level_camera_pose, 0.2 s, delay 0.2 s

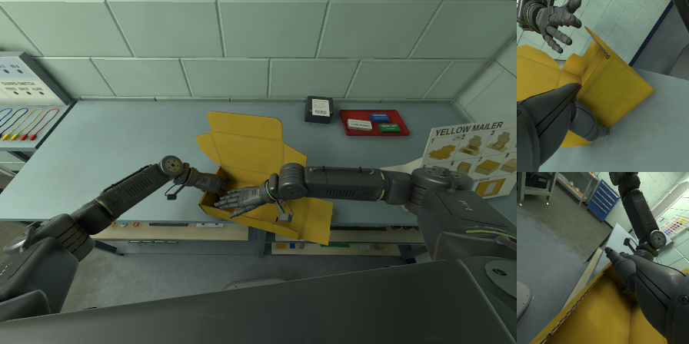R -32 568 227, -10 99 -5, -99 -10 7, 27, tips 45 88 63, 13 120 82, 9 135 77, -15 123 81, -34 103 71. L -149 646 334, 20 97 17, -96 16 21, 5, tips 3 -23 104, 16 -40 101, 2 -42 104, -10 -44 101, -23 -53 91. Base. Head -7 56. Camera 1459, 0 83 55, 100 0 0
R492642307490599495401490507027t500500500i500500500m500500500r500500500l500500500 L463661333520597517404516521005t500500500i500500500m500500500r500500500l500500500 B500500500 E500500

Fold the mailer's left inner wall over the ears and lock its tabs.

R492642307490599495401490507024t501500499i509501500m495493509r500500501 L462659334521596517404517521010t502502500i499493501m499494500r500495500l500495500
